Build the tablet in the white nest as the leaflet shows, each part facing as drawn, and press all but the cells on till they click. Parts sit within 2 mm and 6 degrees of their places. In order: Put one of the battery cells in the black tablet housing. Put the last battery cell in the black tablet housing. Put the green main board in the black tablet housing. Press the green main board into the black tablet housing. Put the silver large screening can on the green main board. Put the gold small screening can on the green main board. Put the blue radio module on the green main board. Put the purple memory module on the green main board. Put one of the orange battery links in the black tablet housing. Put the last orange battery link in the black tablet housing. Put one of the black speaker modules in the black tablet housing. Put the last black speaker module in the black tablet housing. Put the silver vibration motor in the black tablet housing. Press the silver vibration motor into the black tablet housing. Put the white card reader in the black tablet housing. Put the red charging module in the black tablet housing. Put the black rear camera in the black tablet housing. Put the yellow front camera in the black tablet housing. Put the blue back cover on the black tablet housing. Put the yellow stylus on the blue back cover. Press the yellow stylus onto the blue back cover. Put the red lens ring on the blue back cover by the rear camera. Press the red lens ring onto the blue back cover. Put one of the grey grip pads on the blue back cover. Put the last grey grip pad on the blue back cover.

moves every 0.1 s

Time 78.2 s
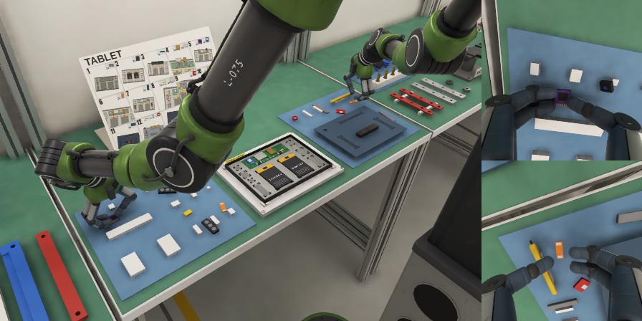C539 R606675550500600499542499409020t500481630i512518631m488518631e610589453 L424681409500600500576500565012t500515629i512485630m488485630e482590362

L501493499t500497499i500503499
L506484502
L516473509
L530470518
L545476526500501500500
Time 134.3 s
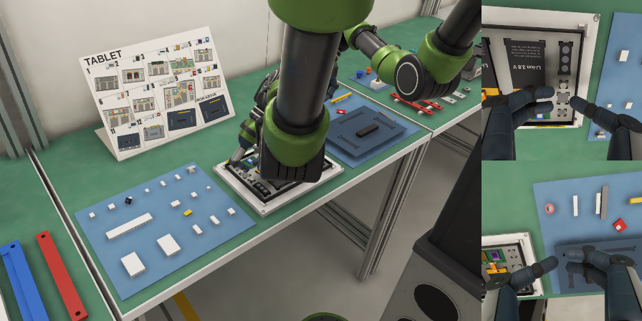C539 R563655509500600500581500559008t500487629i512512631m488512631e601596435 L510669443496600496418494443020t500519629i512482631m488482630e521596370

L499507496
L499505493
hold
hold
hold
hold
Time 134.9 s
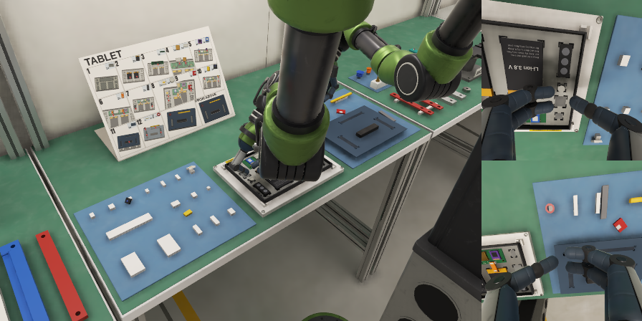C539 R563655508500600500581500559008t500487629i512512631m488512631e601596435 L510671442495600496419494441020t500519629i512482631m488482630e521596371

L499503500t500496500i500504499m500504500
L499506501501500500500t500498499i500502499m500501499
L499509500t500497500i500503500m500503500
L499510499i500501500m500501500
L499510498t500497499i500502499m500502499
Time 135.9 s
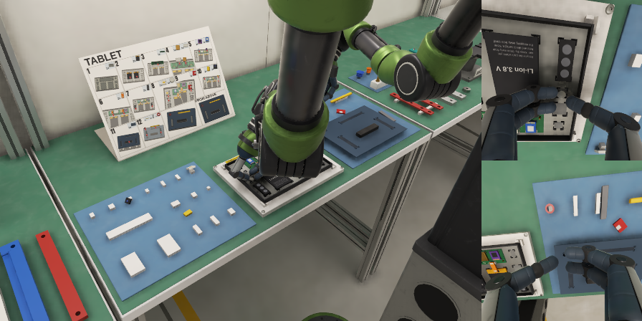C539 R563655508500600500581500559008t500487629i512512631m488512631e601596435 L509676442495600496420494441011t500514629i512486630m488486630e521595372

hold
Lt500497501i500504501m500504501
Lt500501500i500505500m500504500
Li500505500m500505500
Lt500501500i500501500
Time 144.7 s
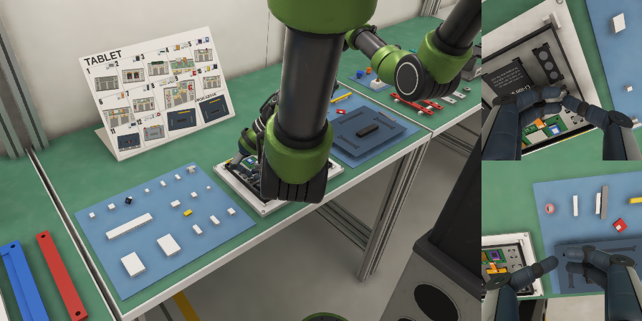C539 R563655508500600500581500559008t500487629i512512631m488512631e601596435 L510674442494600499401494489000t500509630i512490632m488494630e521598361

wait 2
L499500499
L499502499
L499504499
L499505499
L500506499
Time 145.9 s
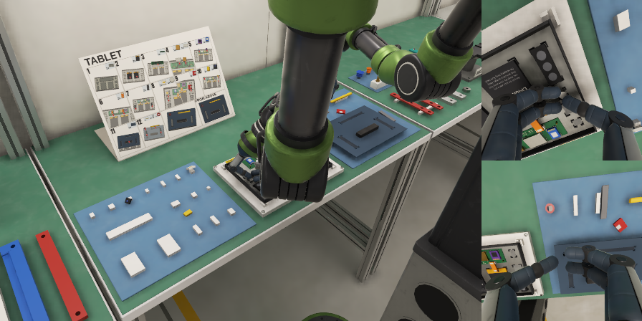C539 R563655508500600500581500559008t500487629i512512631m488512631e601596436 L510676442494600500401494489000t500509629i512490631m488494630e521598362

hold
hold
hold
L500500499
L499501500
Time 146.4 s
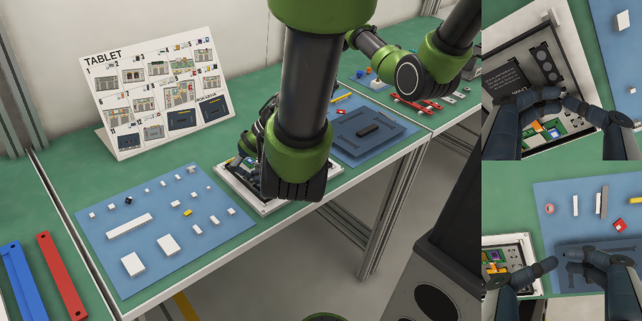C539 R563655508500600500581500559008t500487629i512512631m488512631e601596436 L510676442494600500401494489000t500509630i512490631m488494630e521598362

hold
L499501501
Lt500497498
Lm500501499
hold
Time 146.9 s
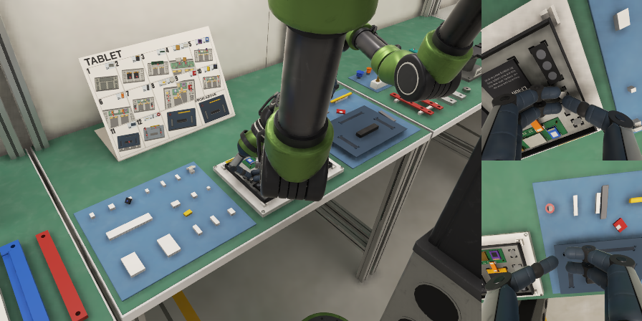C539 R563655508500600500581500559008t500487629i512512631m488512631e601596436 L510676442494600499401494489000t500509629i512490631m488494629e521598362

hold
hold
L500501498
hold
L500501497
hold
L500501496
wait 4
L500501499
hold
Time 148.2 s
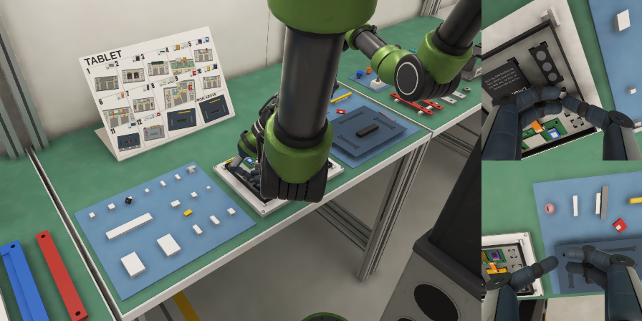C539 R563655508500600500581500559008t500487629i512512631m488512631e601596436 L510676442494600500401494489000t500509629i512490631m488494629e521598361

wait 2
L500500499t500498499i500502499
L500499499t500499500i500501500
L500494499t500502500i500499500m500499500
L500488499t500501500
L500484499500500500500t500502500i500498500m500498500
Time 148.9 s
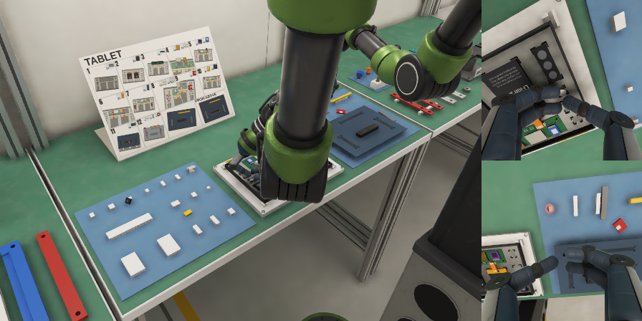C539 R563655509500600500581500559008t500487629i512512631m488512631e601596436 L510674442494600500401494489002t500510629i512489631m488494629e521598361

L500484499t500509500i500491500m500489501
L500488499i500493499
Lm500491501
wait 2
Lm500499500
hold
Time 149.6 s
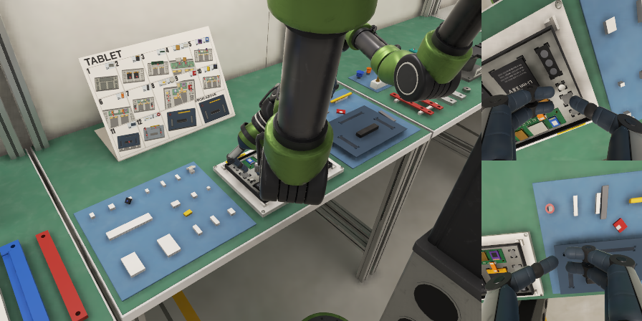C539 R563655508500600500581500559008t500487629i512512631m488512631e601596436 L510670442494600499401494489020t500519629i512482630m488483630e521598360

L501501498500500498500t500495500i500505500m500505500
L502502497500500494500m500505500
L503503496501500490500
L505504495502500487500i500501500m500501500
L505505496502500487500t500497498i500502499m500502499
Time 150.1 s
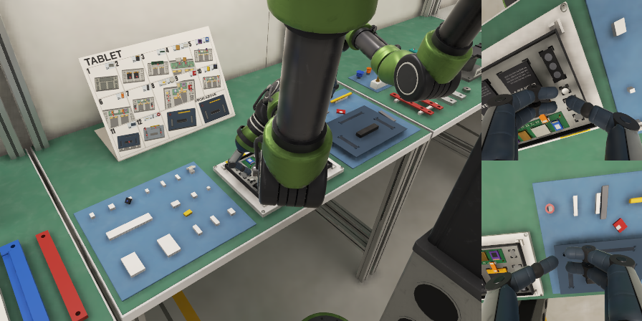C539 R563655508500600500581500559008t500487629i512512631m488512631e601596436 L512672441506600500401506489010t500514629i512487630m488487630e520598359

L505504496501500488500t500499500i500501500m500501500
L503503497501500491500t500497498i500502499m500502499
Lt500498499i500502499
Lt500501501i500499501m500499501
Lt500501502i500500501m500499501
hold
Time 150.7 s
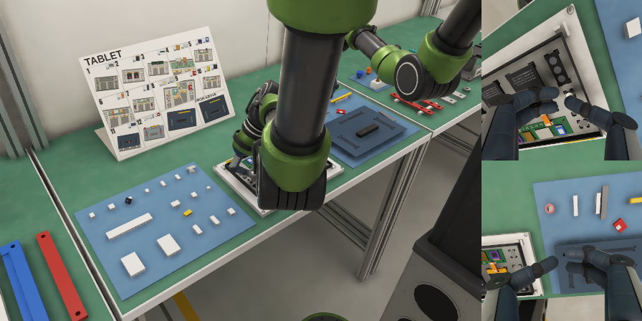C539 R563655508500600500581500559008t500487629i512512631m488512631e601596436 L513673441516599501402516489008t500513629i512488630m488488630e520599357

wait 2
L500501499
L500503499
L500505499
L500506499
L500506499
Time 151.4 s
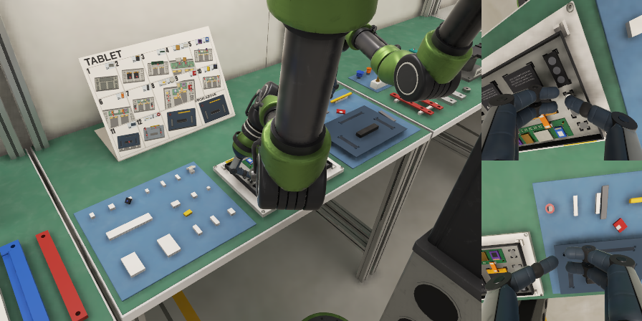C539 R563655508500600500581500559008t500487629i512512631m488512631e601596436 L513674441516599501402516489008t500513630i512488631m488488630e520598357

L500507499
L500507499t500501500
hold
L501499499
L501498499t500503503
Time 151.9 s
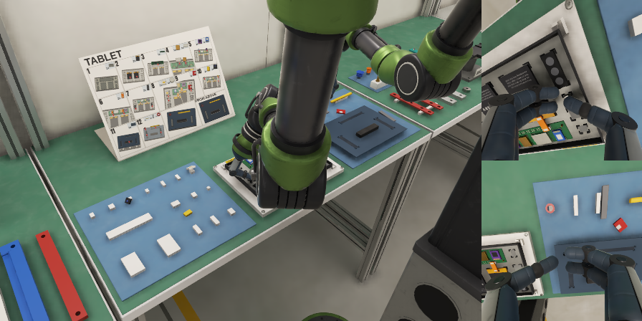C539 R563655508500600500581500559008t500487629i512512631m488512631e601595436 L513676441515599501402515489006t500511627i512488630m488488630e520598358

Lt500503503
Lt500503503
hold
Lt500503502
L500497499t500503502
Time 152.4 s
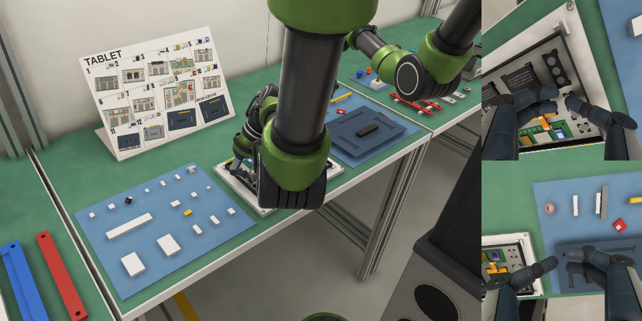C539 R563655508500600500581500559008t500487629i512512631m488512631e601596436 L513675441515599501402515489008t500513629i512488631m488488630e520598358

L499492499
L493488501501503499500
L482487505501510496500t500499499
L468489511500519493500t500506499i500492500m500492500
L454492516499527489500
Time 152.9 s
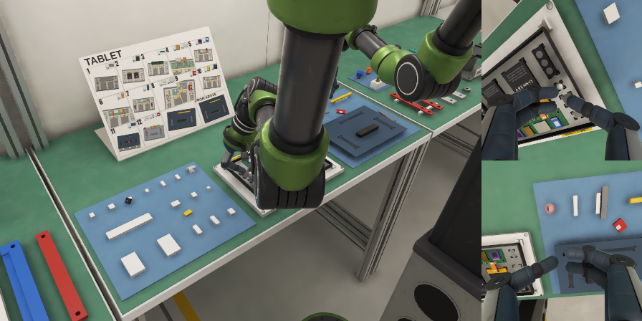C539 R563655508500600500581500559008t500487629i512512631m488512631e601596436 L506671443521598499402521503015t500517630i512485631m488485630e519598358

L444495520498533488500t500506499
L439497523497535487500
L437498524495536488500
L437498524494537489500
L441499522494536490500
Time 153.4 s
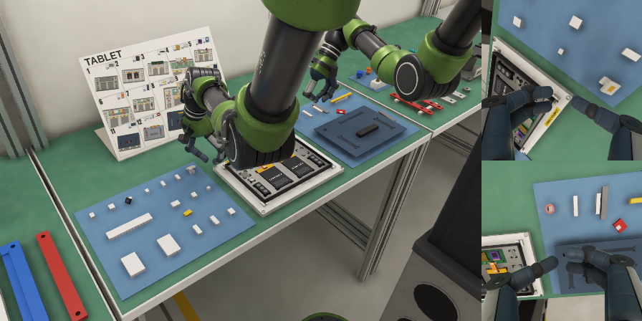C539 R563655509500600500581500559008t500487629i512512631m488512631e601596436 L481670453534591477422541547024t500521629i512480631m488480631e508593376

L446499520493533491500
L457501515494527493500
L469502510495519496500
L483505503497512498500
L493507498
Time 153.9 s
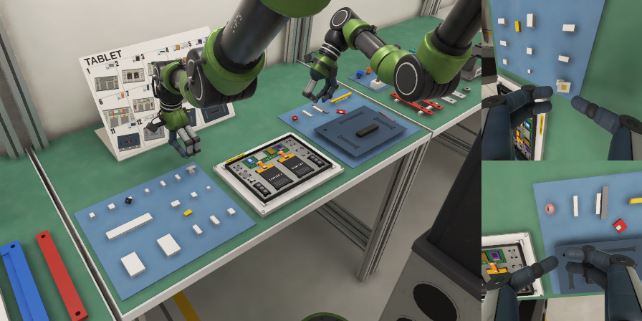C539 R563655509500600500581500559008t500487629i512512631m488512631e601596435 L466672459531586459445552565024t500521629i512480631m488480631e493577399

L500507496
hold
hold
hold
hold
hold
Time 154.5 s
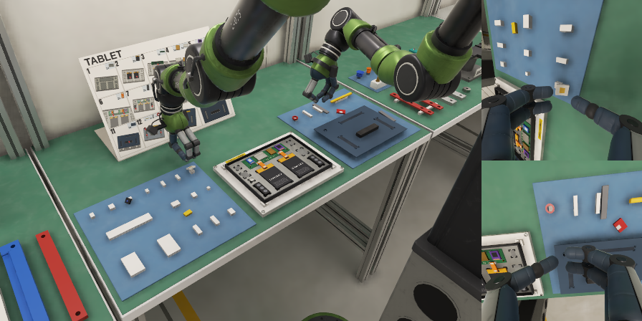C539 R563655508500600500581500559008t500487629i512512631m488512631e601596435 L466673458531586459445551566024t500521629i512480631m488480631e492576400

hold
L501498498
hold
hold
hold
L502504495500501499500t500496500i500504500m500504500
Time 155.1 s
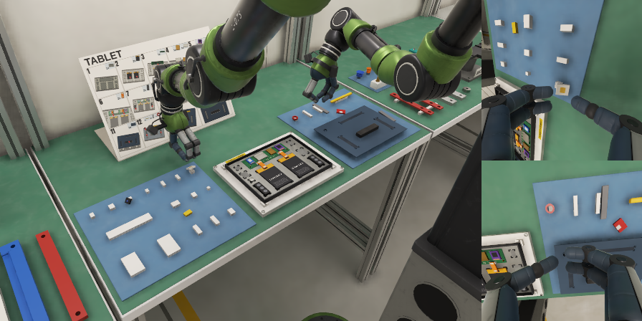C539 R563655508500600500581500559008t500487629i512512631m488512631e601596435 L466673458531586459445551566024t500521629i512480631m488480631e492577400

L504508492499501498500t500498499i500502499m500501499
L506511491t500497500i500503500m500503500
L506511492
L505509494t500497498i500502499m500503499
L504506495t500499500i500501500m500501500
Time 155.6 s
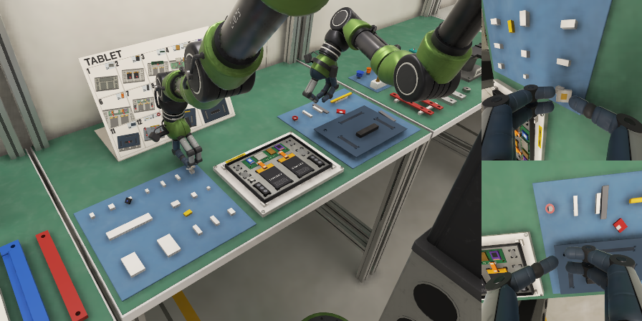C539 R563655508500600500581500559008t500487629i512512631m488512631e601596435 L468678455532585457447553566017t500518629i512483630m488483630e492576401

L502502497t500497499i500502499m500502499
Lt500497502i500504501m500504501
L500499497t500496501
Lt500496501i500504501m500504501
Lt500499499i500501499m500501499
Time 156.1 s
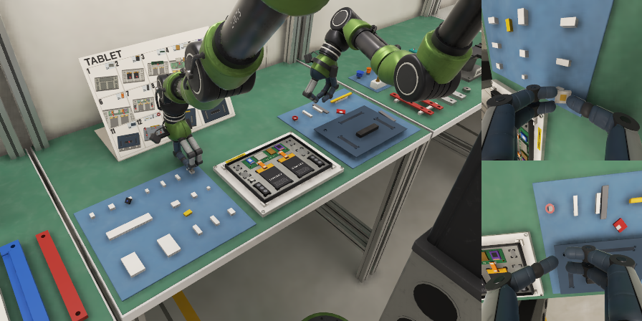C539 R563655508500600500581500559008t500487629i512512631m488512631e601596435 L468678455532585458447553566012t500515630i512486631m488485631e492576401

Lt500497498i500502498m500502498
Lt500497497m500503498
Lt500496497i500503498
L500497498t500496498
L500493499
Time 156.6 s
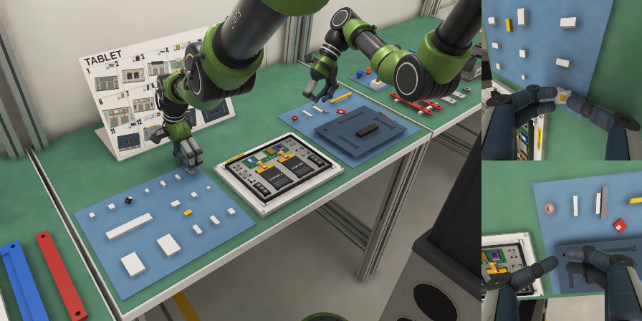C539 R563655509500600500581500559008t500487629i512512631m488512631e601596435 L468678455532585457447553566012t500515629i512486630m488485631e492576400

L502486499501500501500
L508478499503500502500
L519477495507501505500
L533481491511501508500
L543488487514501510500
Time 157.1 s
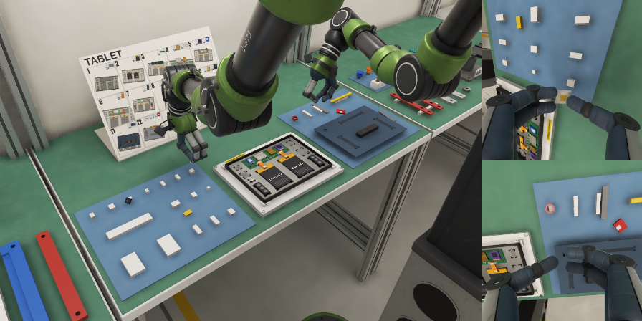C539 R563655508500600500581500559008t500487629i512512631m488512631e601596435 L473671454527589463444545570012t500515630i512486630m488485631e501587386

L549493485516501511500
L551496484516502512500
L552498484517502512500
L550499485516502511500
L546500486516501510500
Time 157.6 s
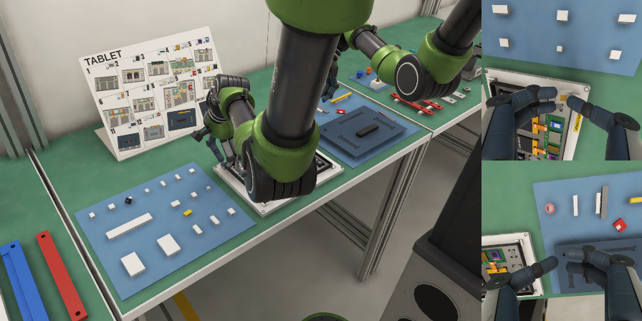C539 R563655508500600500581500559008t500487629i512512631m488512631e601596435 L494670449510598485441518578012t500515630i512486630m488485631e516598359

L539503488514501508500
L531506490511501506500
L521509493507501504500
L512512496
L505511497
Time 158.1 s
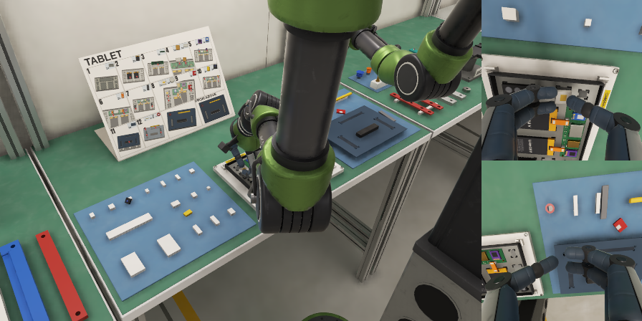C539 R563655508500600500581500559008t500487629i512512631m488512631e601596436 L506672446500600500441501581012t500515630i512486630m488486631e519599347

L501507499
hold
hold
hold
hold
L500501500501502501500
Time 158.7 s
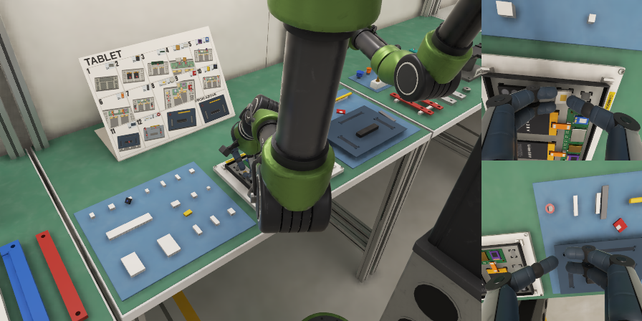C539 R563655508500600500581500559008t500487629i512512631m488512631e601596436 L506674446500600500441500581012t500515630i512486630m488486631e519599347

L501503501501503501500
L501505501
L500505500
L500506499
L500506499
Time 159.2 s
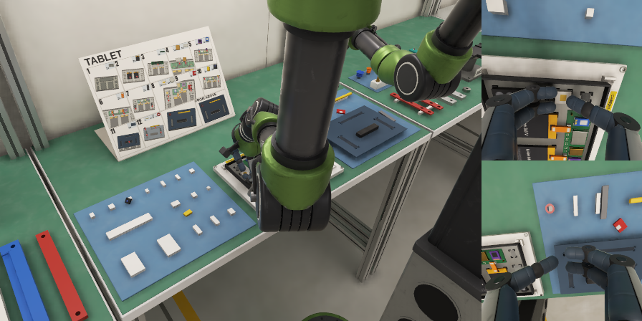C539 R563655508500600500581500559008t500487629i512512631m488512631e601596436 L506676446500600501443499582012t500515629i512485630m488485631e519599347

hold
L500499498
hold
hold
hold
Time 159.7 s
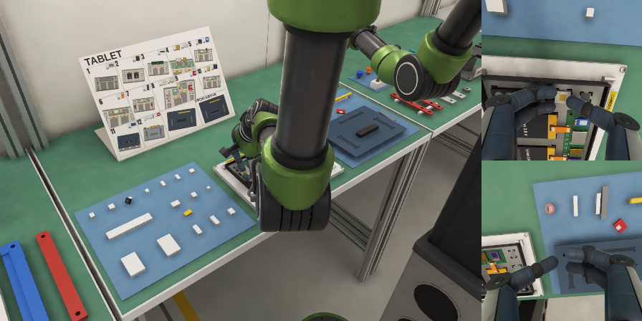C539 R563655509500600500581500559008t500487629i512512631m488512631e601596436 L506676446500600501443499582012t500514629i512485631m488485631e519599347

hold
hold
Lt500498499i500502500m500503499
L500497499t500499500i500501500m500501500
L500492499t500501500i500499500m500499500
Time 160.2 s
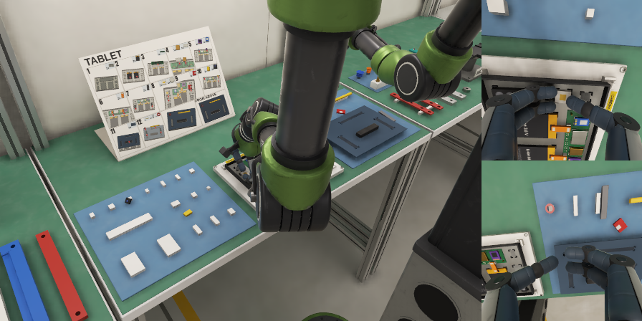C539 R563655508500600500581500559008t500487629i512512631m488512631e601596436 L506676446500600500443499582012t500515629i512485631m488485631e519599347

L499487498t500502500i500497500m500497500
L493482492500496500500t500503500i500498500
L484480485500492500500m500498500
L473479476500486500500
L465480469500482500500
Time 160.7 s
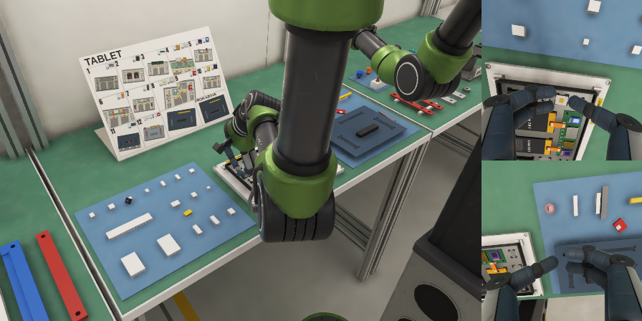C539 R563655508500600500581500559008t500487629i512512631m488512631e601596436 L500668441500600501434499575017t500517629i512484631m488483631e519599343

L460482465500479500500
L459484463499478500500
L458485463499477500500
L458485464499478500500
L458485464500478501500
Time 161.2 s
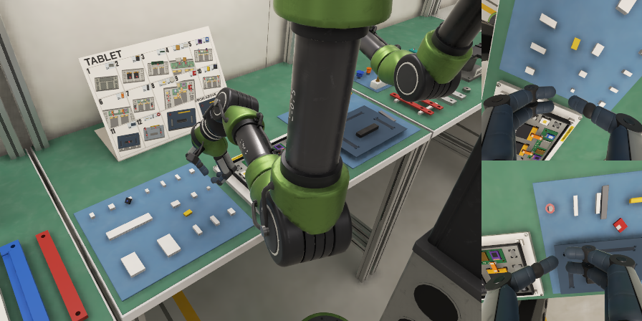C539 R563655508500600500581500559008t500487629i512512631m488512631e601596436 L482661426501600500414500550017t500518629i512484631m488483631e522599335

L459485464500478501500
L461486465499479501500
L465487468499481500500
L471489474499484500500
L478492481499488501500
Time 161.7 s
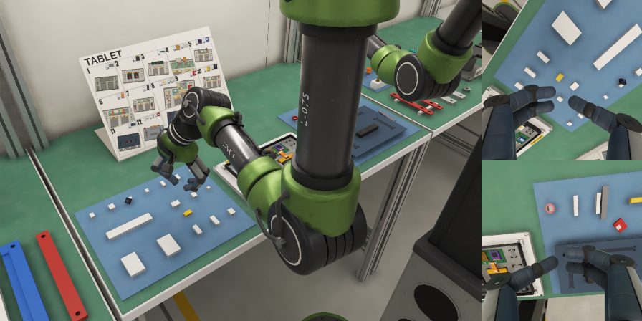C539 R563655508500600500581500559008t500487629i512512631m488512631e601596436 L467656413501600500403501524017t500518629i512484631m488483631e526598333

L487495488
L494498494500497501500
hold
hold
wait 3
L501500500
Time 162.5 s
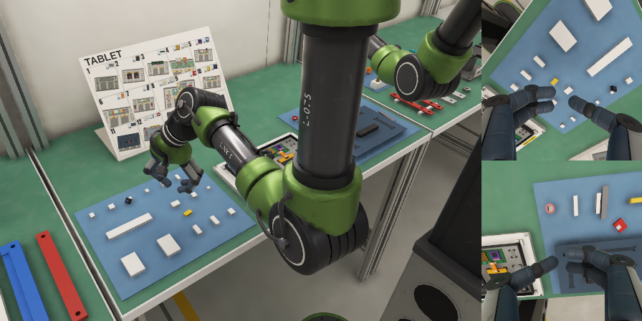C539 R563655508500600500581500559008t500487629i512512631m488512631e601596436 L465655411500600500402500520017t500518629i512484631m488483631e526598333

hold
hold
hold
B500499500
B500492500
B500480500
